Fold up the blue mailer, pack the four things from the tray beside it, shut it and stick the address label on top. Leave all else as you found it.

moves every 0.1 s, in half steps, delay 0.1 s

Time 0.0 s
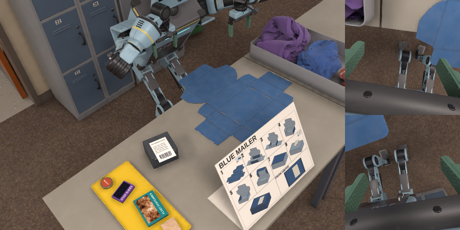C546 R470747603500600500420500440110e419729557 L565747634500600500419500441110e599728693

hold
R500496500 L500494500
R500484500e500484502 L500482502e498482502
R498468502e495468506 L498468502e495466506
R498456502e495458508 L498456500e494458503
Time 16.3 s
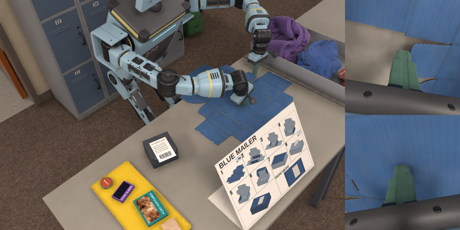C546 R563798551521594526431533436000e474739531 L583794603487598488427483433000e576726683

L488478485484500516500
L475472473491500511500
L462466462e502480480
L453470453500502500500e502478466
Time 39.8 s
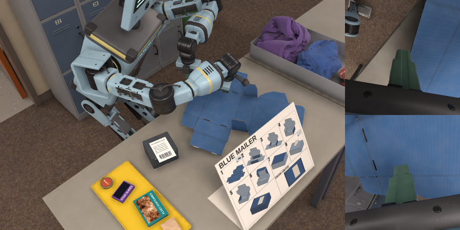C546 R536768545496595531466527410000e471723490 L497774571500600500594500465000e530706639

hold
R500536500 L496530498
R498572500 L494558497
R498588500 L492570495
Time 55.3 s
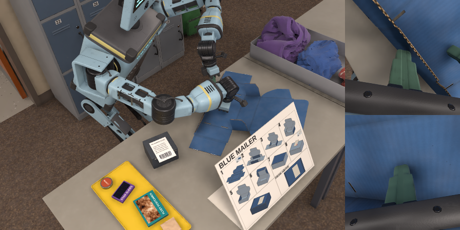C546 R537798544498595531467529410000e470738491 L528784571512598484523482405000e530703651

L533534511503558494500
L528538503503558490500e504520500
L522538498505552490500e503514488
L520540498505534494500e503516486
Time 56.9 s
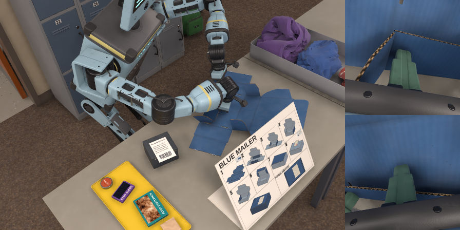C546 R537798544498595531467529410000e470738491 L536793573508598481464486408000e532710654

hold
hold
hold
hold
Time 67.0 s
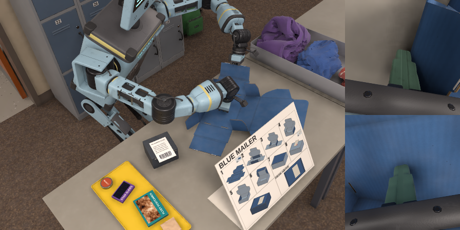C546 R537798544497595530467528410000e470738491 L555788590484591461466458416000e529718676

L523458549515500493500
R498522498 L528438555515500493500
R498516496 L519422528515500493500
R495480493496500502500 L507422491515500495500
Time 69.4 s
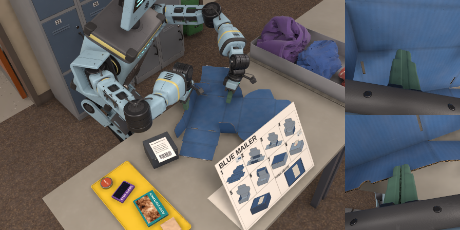C546 R491780532501600500462500408000e448721467 L542790548477595481463473411000e530719630

L477498494500496500500
L453498489500492500500
L445500486500490500500
L449500489500490500500
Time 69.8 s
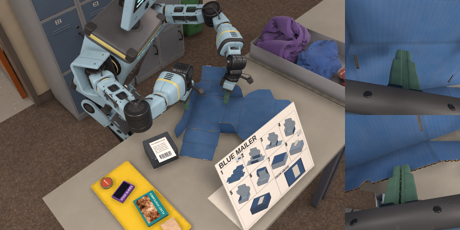C546 R491780532501600500462500408000e449721467 L537790547478595480466473410000e530717630

L449500489500490502500
L451506487500490502500
L463524490500494500500
L477538494500496500500
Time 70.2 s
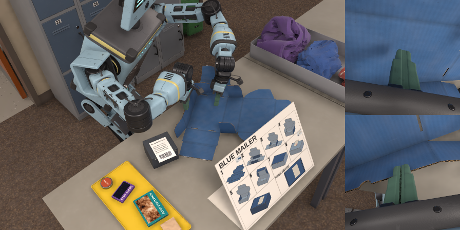C546 R491780532501600500462500408000e449721467 L526790544479595478473473408000e530715630

L488536497
R502500500 L496526500
R502490500 L502518500
R494480497502498500500 L502520502
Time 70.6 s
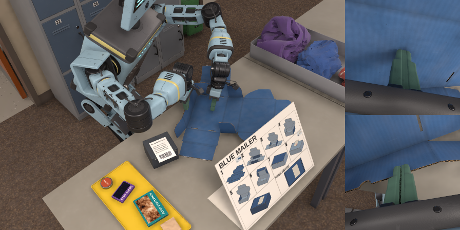C546 R492780532501600500462500408000e449721467 L522797543480595477475473407000e530718628

R459480484502488502500
R425490466500480502500
R422514454500484502500
R435542451500490502500
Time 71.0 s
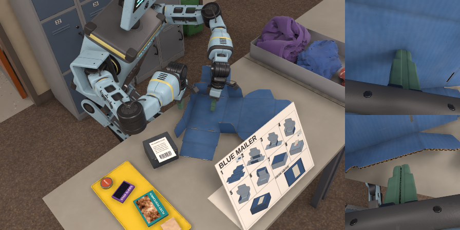C546 R483776529501600500469500405000e441719462 L522797543480595477475472407000e530718628

R465572466e454530479
R490586483
R501558494
hold
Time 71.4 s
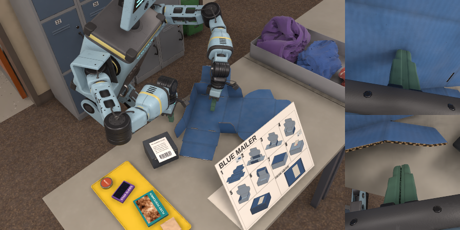C546 R474790522500600500474500404000e430726457 L522797543480595477475472407000e530718628

hold
hold
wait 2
R504502498
R506502497
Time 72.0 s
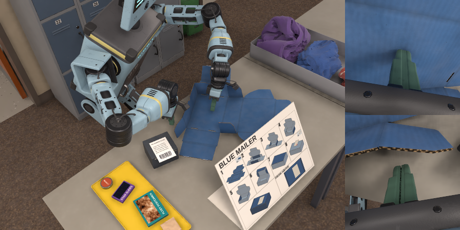C546 R473792521500600500474500404000e430727457 L522797543480595477475472407000e530718628

hold
hold
hold
R512514485
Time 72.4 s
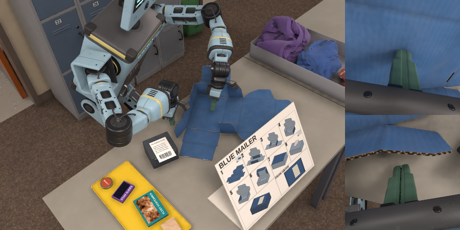C546 R474792521500600500474500404000e430728457 L522797543480595477475472407000e530718628

R523528468
R527526451
R530514439
R548504443
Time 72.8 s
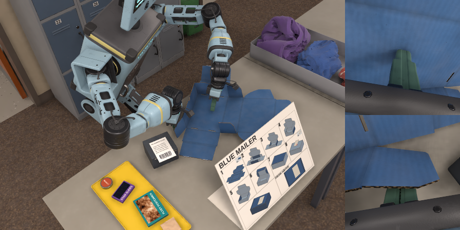C546 R479797513499600500474500404000e428729456 L522797543480595477475472407000e530718628

R563498456
R570482481
R568468507e554480522
R559468534
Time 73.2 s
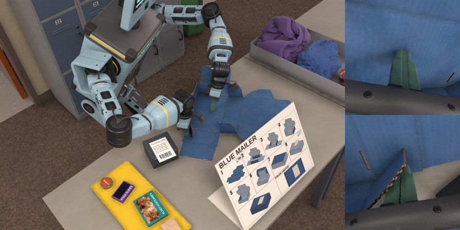C546 R492794506500600500474500404000e430729457 L522797543480595477475472407000e530718628

R549478555502498498500
R533496568515500495500
R519510572523500494500
R495524572523500494500
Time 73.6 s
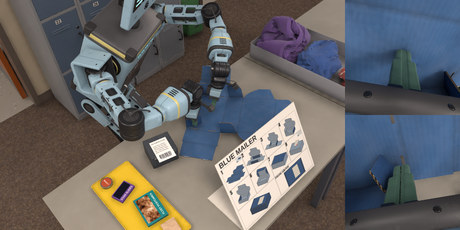C546 R501791519501600507474507404000e442727463 L522797543480595477475472407000e530718628

R477530566517500496500
R480522540508500497500
R497510508
R526508464492500503500e508488503
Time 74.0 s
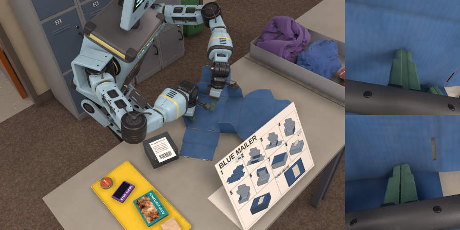C546 R497795530505598517475517405000e443732464 L522797543480595477475472407000e530718628

R550506427481502506500
R553488411479502506500
R545468412483508506500
R528440441489530505500
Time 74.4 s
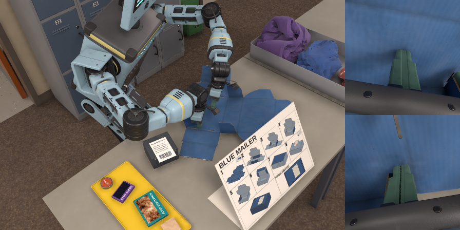C546 R507794515501600504473505404000e445729465 L522797543480595477475472407000e530718628

R513420475494552503511
R513426491496564502500
R520442498498566500530
R528468497500564500500e517480512
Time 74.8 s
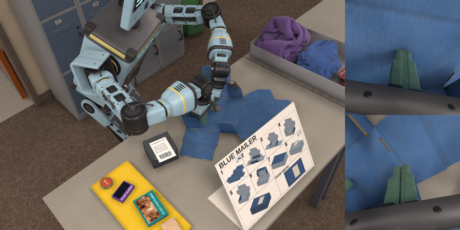C546 R510778509500600500437500422000e446722465 L522797543480595477475472407000e530718628

R537488494500560502540e522486516
R541498492500556502533e526496519
R543502492500554500538e524498519
R541504492500552500500
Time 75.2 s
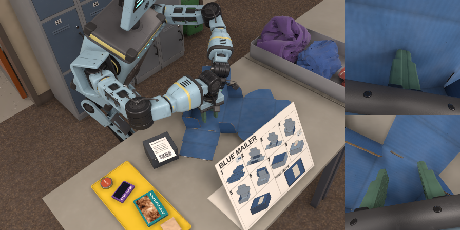C546 R518775508499600500409499458053e450719468 L522797543480595477475472407000e530718628

R541502492500552500529
R541504492500552500500
R541504492500552500525
R541504492500552500500
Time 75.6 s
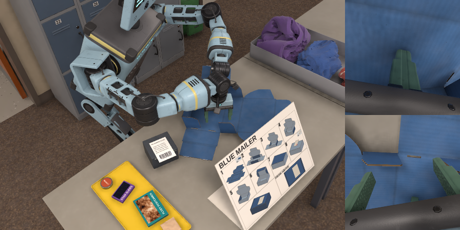C546 R527775507499600501400500497096e456719473 L522797543480595477475472407000e530718628

R539502494498548500500
R524502497498530500500
hold
hold
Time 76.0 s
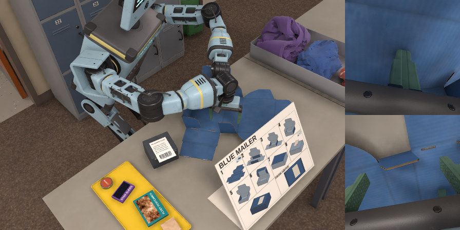C546 R533776506499600500404499526108e461720478 L522797543480595477475472407000e530718628

hold
hold
R504526496
R506554497 L500520500
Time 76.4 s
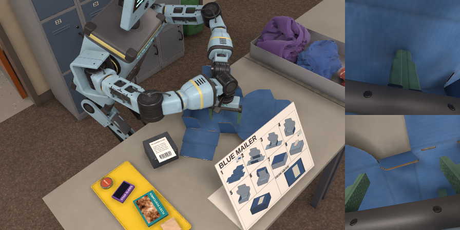C546 R533776506500600500403500526108e461720478 L522797543480595477475472407000e530718628

R504564496
R502556498
R488532501
R475504505502500502500
